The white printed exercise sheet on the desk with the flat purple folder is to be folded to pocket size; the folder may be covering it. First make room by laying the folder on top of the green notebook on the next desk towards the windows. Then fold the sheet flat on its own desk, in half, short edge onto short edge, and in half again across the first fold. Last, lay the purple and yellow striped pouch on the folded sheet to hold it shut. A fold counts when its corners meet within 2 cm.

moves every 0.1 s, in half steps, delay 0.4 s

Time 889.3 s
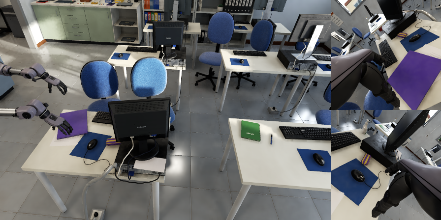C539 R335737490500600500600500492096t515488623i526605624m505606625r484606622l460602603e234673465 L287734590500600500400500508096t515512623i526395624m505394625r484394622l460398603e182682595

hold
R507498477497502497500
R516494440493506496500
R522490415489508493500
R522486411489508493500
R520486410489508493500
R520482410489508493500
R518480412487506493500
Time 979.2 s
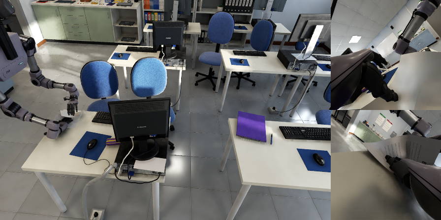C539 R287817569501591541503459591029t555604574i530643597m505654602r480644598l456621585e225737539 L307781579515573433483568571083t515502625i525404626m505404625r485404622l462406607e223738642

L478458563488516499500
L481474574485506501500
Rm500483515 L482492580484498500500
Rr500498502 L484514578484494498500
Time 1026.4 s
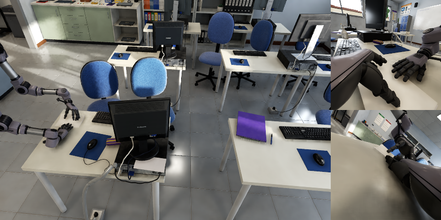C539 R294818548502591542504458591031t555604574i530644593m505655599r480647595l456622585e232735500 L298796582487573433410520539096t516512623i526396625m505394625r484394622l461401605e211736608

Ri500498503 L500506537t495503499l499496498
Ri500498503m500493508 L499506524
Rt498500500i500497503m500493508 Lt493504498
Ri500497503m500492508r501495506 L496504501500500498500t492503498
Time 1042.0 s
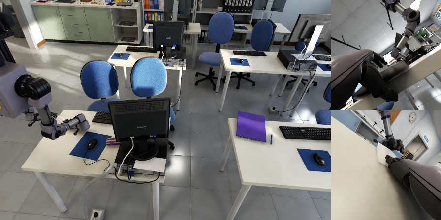C539 R302817565464591520420459543029t555604574i530643597m505653601r480645598l456622585e319738485 L264799575586550488450587507083t515503625i525404626m505404625r485404622l463409608e206734536

L562456490502498517500
L566466488503498515500
Rr500498502 L568480489503500513500
L568492489504500511500
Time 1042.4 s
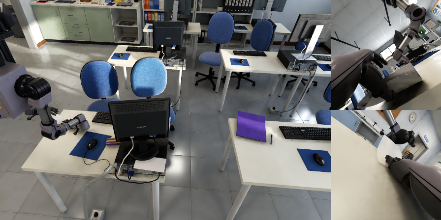C539 R302817565463591520420459543029t555604574i530643597m505653601r480645598l456622585e319738485 L269786575580559488441580509083t515503625i525404626m505404625r485404622l463409608e200735521

L568502489502500509500
L568512489500500508500
L564518490501500506500
L554520490501500504500
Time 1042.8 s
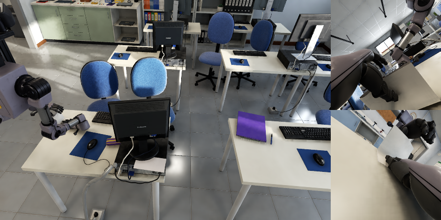C539 R302817565464591520420459543029t555604574i530643597m505653602r480645598l456622585e319738485 L281779573572568490432573509083t515503625i525404626m505404625r485404622l463409608e209737512

Rm500495506 L532514493501500504500
hold
hold
hold
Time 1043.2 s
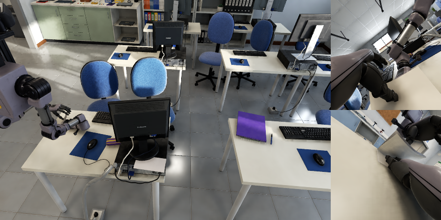C539 R302817565464591520420459543030t555604574i530643597m505653602r480645598l456622585e319738485 L296781572568573490428568510084t515503625i525404626m505404625r485404622l463409608e226738509

Lt500498500
R501506496
R501496496 L500502500500500498500
R501484496
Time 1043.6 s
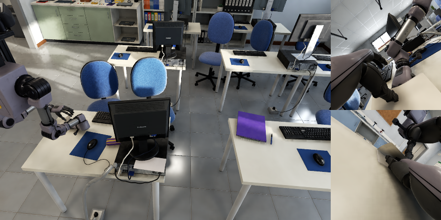C539 R302817565463591520420459543030t555604574i530643597m505654602r480645598l456622585e319738485 L302783571566575490426567510084t515503625i525404626m505404625r485404622l463409608e230738508

R503486497m500496504r501500500
R509492498i500502498m500498501r500501498 Lt499501500
R532490495m500501499r500502498 L504502501
R554486490m500502497 L504504499t499503499
R569484485i500501499m500504496 L507506497t500505499
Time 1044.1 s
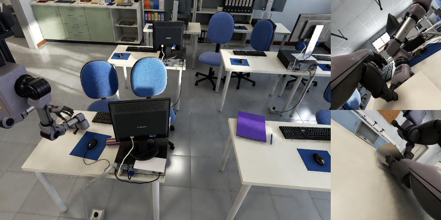C539 R302815564465592519419460543026t555604574i530641600m505649607r480643599l456622585e318738484 L302783571566574491427567510082t515501625i525404626m505404625r485404622l463409608e230738508

R572486480m500504496 L507510497
R577490468m500504496 L506518499t500504499
R582492455m500503497 L506526499
R577496452m500502497 L507530497
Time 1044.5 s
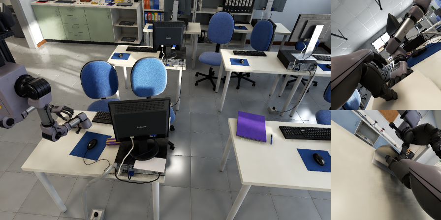C539 R310813563466592518419461543027t555604574i530642598m505649606r480645597l456622585e322738482 L302783571566574491427567511081t514500625i525404626m505404625r485404622l463409608e231738508

R567498458m500500499 L506530499t500502500
R539500474 L502518500t500500501
R514500493 L500508502
hold
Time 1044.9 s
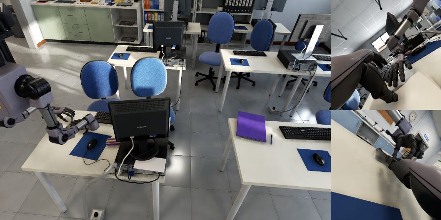C539 R327810555466592518419461543030t555604574i530643597m505654602r480645597l456622585e335738475 L304788570566574490427567511084t515503624i525404626m505404625r485404622l463409608e232738510

L500502500
R498500502500502500500m500500501 Lt500502499
R488502516500508500500
R474504535500516500500
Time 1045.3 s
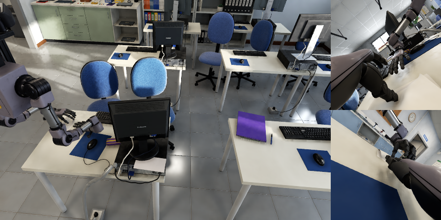C539 R334810551465592518419461543029t555604574i530643597m505653601r480645597l456622585e344737471 L304791570567574491427567510083t515502625i525404626m505404625r485404622l463409608e232738512

R469506544500520498500
R470508540500518498500
R480516526500514500500
R489524514
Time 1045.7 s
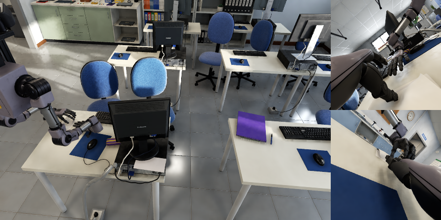C539 R333811553466592520421461547029t555604574i530643597m505654602r480645597l456622585e342737471 L304791570566574491426567511083t515502624i525404626m505404625r485404622l463408608e232738512

R495528505 Lt500503500
R498524502500502498500
R498514502 L500498498
Rm500499500 L500496498
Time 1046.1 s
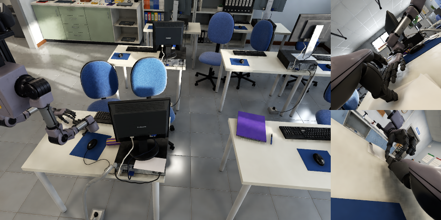C539 R327813561469592523427461556029t555604574i530643597m505653602r480645597l456622585e335738474 L304791570566574491426567511082t515502624i525404626m505404625r485404622l463408608e232738512

Rm500499501 L506494493500506500500
Rm500498502 L513492489500510500500
L518498486500512500500
Ri500498502m500498503r500499501 L518506484500512500500t500499500
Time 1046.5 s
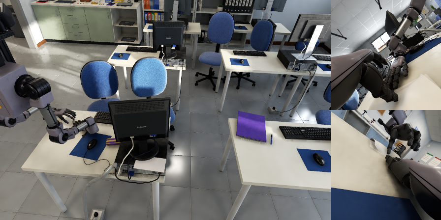C539 R327817561469592524427461556031t555604574i530644596m505655600r480646597l456622585e335738477 L304791570566574491426567511084t515503625i525404626m505404625r485404622l463408608e232738511

Rm500498503 L510506490500508500500
Rm500497503 Lt500498500
Ri500498502m500498502r500498502 Lt500499500
Rm500497503
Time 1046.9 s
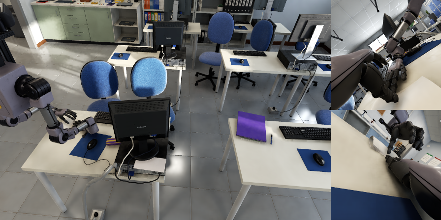C539 R327817561469592524427460556031t555604574i530644596m505655600r480646597l456622585e335738477 L307790568565574487427567515085t515504624i525404626m505404625r485404622l463408608e235738512

Ri500498503
R500502498
R507488495498498500500m500497504
R510474490i500498501
R502472474498496498500m500499501
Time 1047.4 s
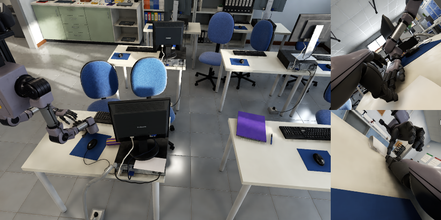C539 R326817562469592525427460556030t555604574i530644596m505654601r480645597l456622585e335738477 L308790567565574485428567518083t515502624i525404626m505404625r485404622l463408608e237737513

R487478458500494498500i500501498m500501498r500501499
R475484447500494500500m500502497
R473490447500494502500m500502498
R473498455i500501500
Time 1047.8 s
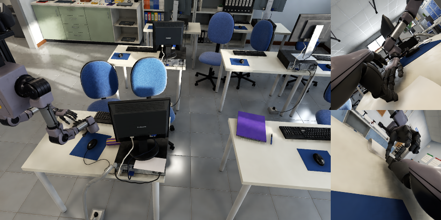C539 R328813560469592524427461555028t555604574i530641599m505651605r480644598l456622585e336738475 L308790567565574484428567518083t515502624i525404626m505404625r485404622l463408608e237737513

R477510468500496500500
R483520486
R490526498
R495528505
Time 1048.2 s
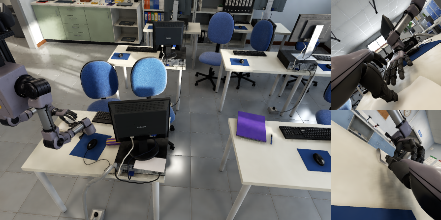C539 R323810549468592522424461552029t555604574i530643597m505653602r480644598l456622585e333737465 L308790567565574484428567518083t515502624i525404626m505404625r485404622l463408608e237737513

R495528505
R495516505
R498508500i500499501
Ri500498502m500497503
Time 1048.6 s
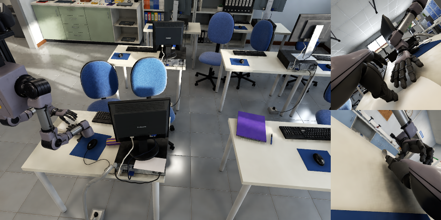C539 R320814546468592522423461551030t555604574i530643597m505653602r480645598l456622585e330736463 L308791567565574484428567518083t515502624i525404626m505404625r485404622l463408608e237737513

Ri500497503m500497504 L500500500
Rm500496505r500499501
Ri499496504
Rm500495505r500499502
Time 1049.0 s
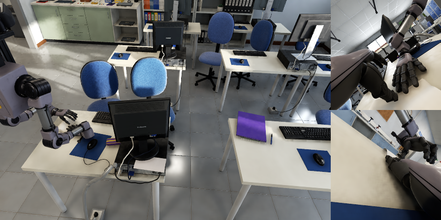C539 R319817547467591523424460551032t555604574i531645595m505656599r480645597l456622585e330737466 L308791567565574484428567518083t515502624i525404626m505404625r485404622l463408608e237737513

Ri499496505m500495506 L496496501
Rm500495506 L474474506
Ri499496505m500494506r500497503 L448452513500500502500
Rm500494506r501496504 L428466518502500509500
Ri499495505m500494506r500497503 L423496521505500515500
Rm500494506r500500499 L423518523504500519500
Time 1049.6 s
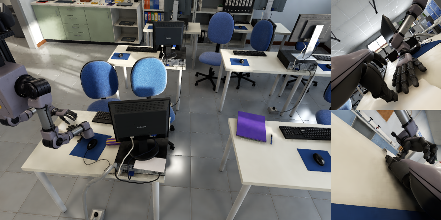C539 R319817547466591523424459550031t555604574i530644595m505655600r480645597l456622585e330737466 L308790567565574484428567518083t515502624i525404626m505404625r485404622l463408608e237737513

Rm500494506 L421524523504500519500
Ri499496505m500494507 L423526523506500520500
L425526522506500520500
L425526522504500519500
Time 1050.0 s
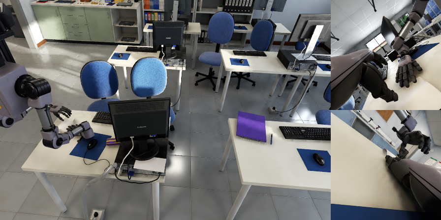C539 R319817547466591523424459550030t555604574i530644596m505654601r480644599l456622585e331737466 L294785570560579486424562519083t515502624i525404626m505404625r485404622l463408608e226738511

L425524522504500519500
L454516514503500513500
Ri499495506m500493507 L483506504
Rr500501500
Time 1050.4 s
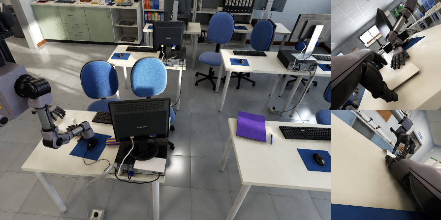C539 R319817547466591523424459550030t555604574i530644596m505654601r480644597l456622585e331737466 L277790575548587489415549520083t515502624i525404626m505404625r485404622l463408608e215738514

Rm500493508
hold
hold
Lt514492502i501493498m500497500
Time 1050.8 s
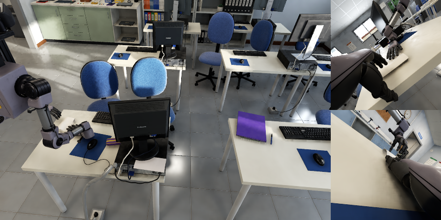C539 R319817547466591523424459550030t555604574i530644596m505654601r480644597l456622585e331737466 L266794578540591490411541521083t515502624i525404626m505404625r485404622l463408608e208737517

Ri499494505 Lt543468496i502477491m500487499r499492499l499495498
Lt556441480i504465483m500466494r498479495l498492496
Lt540422461i504467480m500456485r496461484l495479487
Rm500493507 Lt497423454i503475480m500465484r497466483l494474480
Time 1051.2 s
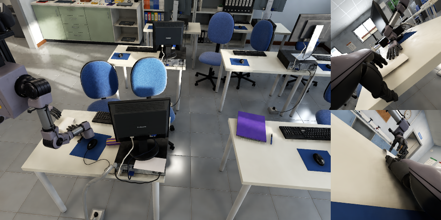C539 R319817547466591523424459550030t555604574i530644597m505654602r480645597l456622585e331737466 L266794578540591490411541521083t515502624i525404626m505404625r485404622l463408608e208737517

Lt481449468m500480487l495478482
Lt485479486m500489490r499491492l497488488
Ri499495506m500492508 Lt491494497m500493493r499495494l499497496
L500504502i500499499r500496495
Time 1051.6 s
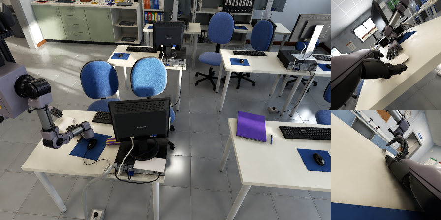C539 R319817547466591524424458550029t555604574i530643597m505654602r480645597l456622585e331737466 L266794578540591490411541521062t575447607i529370610m505371620r483380616l461400604e208737517

L499532512
Ri499495505 L499564522r500498498l500501501
L499574524l499498497
Ri499496505 L497566520502502500500
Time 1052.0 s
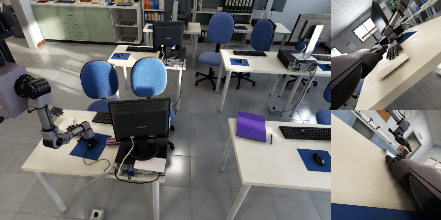C539 R319817547466591524424458550029t555604574i530643597m505654602r480645597l456622585e331737466 L266794578540591490411541521030t559398575i530357598m505348604r480358601l456378586e208737517

L497554512
L499544504l499497496
L498540500
L496538499
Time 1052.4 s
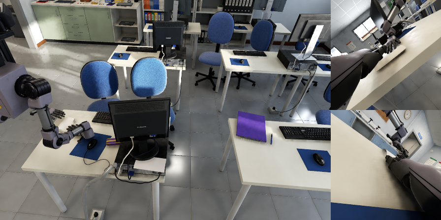C539 R319817547466591524424458550029t555604574i530643597m505653602r480645597l456622585e331737466 L266805582540591490411541521030t556396574i530357597m505347602r480355597l457382590e212737524

R500508498 L496528499m500504505
Li500503504m500505505
L497498497i499505505m500506506
Rm500493507 L497486497m500506507r500502502l500498497
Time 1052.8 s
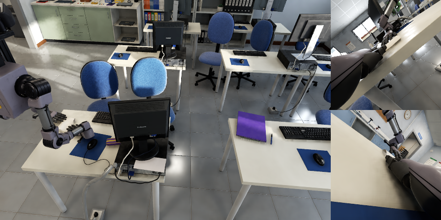C539 R319817547466591524424458550029t555604574i530643597m505653602r480645597l456622585e331737466 L266815584540591490412542522032t556396574i530355595m505343598r480355597l456380589e215737532

L495466493i499505505m500505507r500501501
L493448486i500504504m500504506
L491458459i500500501m500503503l500501501
Ri499496504 L487480433i500498499m500499498l500498497
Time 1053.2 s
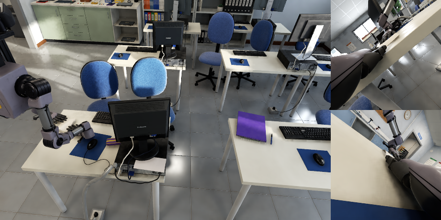C539 R319817547466591524424458550029t555604574i530643597m505653602r480645597l456622585e331737466 L266817584541590490412543522032t556396574i531354594m505345599r480354597l456380588e216736533

L484502427i500498498m500497496
L488518444
L495530468
L499536487
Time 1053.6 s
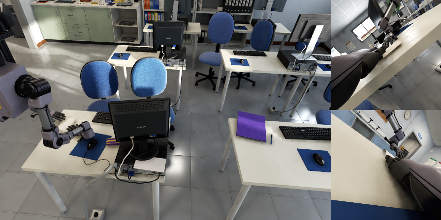C539 R319817547466591524424458550029t555604574i530643597m505653602r480645597l456622585e331737466 L265809582540591491411541522027t556396574i530359599m505349605r480356598l456380588e212737524

L500534500
L500532500
L498522500
Rm500494508 Lm500503504
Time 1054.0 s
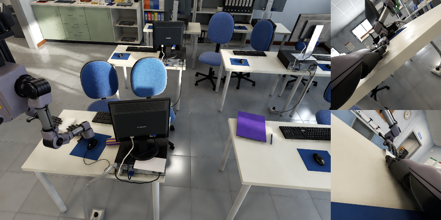C539 R319817547466591524424458550029t555604574i530643597m505653602r480645597l456622585e331737466 L262812568539591491411541522029t556396574i530357597m505347602r480356598l456380588e209737514

Lm500504505
Li500502503m500505506r500504504l500498497
Rm500493507 Li500503504m500506507r500504505l500498496
Lr501504505
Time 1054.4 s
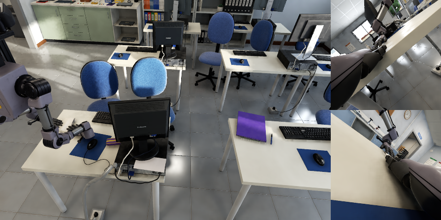C539 R319817547466591524424458550029t555604574i530643597m505653602r480645597l456622585e331737466 L262817568541591490412543522032t556396574i530355595m505344598r480353595l456380588e211737517

Li500503504m500507508r501505506l500498496
Ri499497503m500493507 Li500504504l500501500
R498498498i500498502m500493506 Li499504504m500508508
R498480498m500493505 Li499504504m500508508r501505506l500501501
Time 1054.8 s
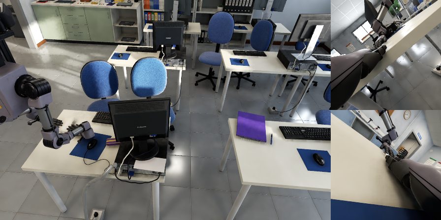C539 R319817547465591524424458550029t555604574i530643598m505653603r480645597l456622585e331737466 L262818568542590490413543523032t556396574i531355595m505344599r480353595l456379587e211737518

R500466498i500501500m500494504 Lm500508508r501505506l499498497
R502458500i500502498m500501496 Lr501505506
R517448506495502495500i500502497m500506494 Li500504504m500507508l499497496
R539440509494506492500 Lr501505505l499497496
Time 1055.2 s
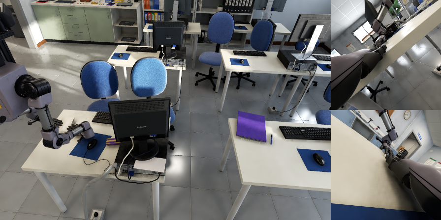C539 R319815547466591524424458550026t555604574i530640600m505650607r480645597l456622585e331737465 L263817568542590490413543523031t556396574i530356596m505345600r480354596l456381589e211737518

R555432512492508492500i500499500 Li499504505m500508509l499497495
R560432514492510492500i500503496m500502498 Lr501506506l499497496
R560434514494510490500m500502498 Ll499498497
R563434512492508490500
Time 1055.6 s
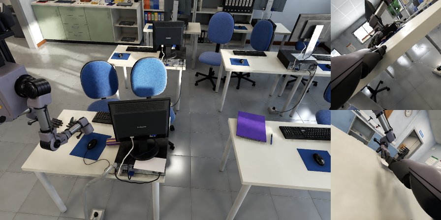C539 R322806548469593521423463552027t555604574i530641600m505650605r480645597l456622585e329736461 L263817568542590490413543523030t556396574i530357596m505346601r480355597l456380588e211737518

R562434514492508492500
R562434516492510490500i500499500
R560434514494510490500i500503496 Lm500508508
R560434514494508490500
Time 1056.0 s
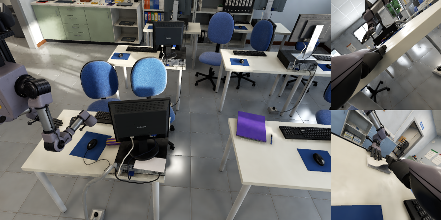C539 R333793551476595518425470559027t555604574i530640601m505652603r480645597l456622585e337734457 L263817568543590490413544523030t556396574i530357597m505346601r480355597l456379587e210737518

R543454510495506495500
R516482504
Ri500499500 Lm500508508
Ri500503497 Li500503503
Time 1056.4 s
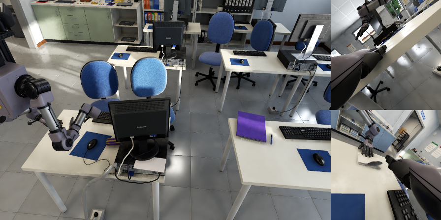C539 R349776554485598514428480566027t555604574i530639602m505653602r480645597l456622585e351732456 L263817568543590490413544522030t556396574i530357597m505346602r480355597l456380588e210737518

hold
hold
Ri500500499
R500502498i500500499
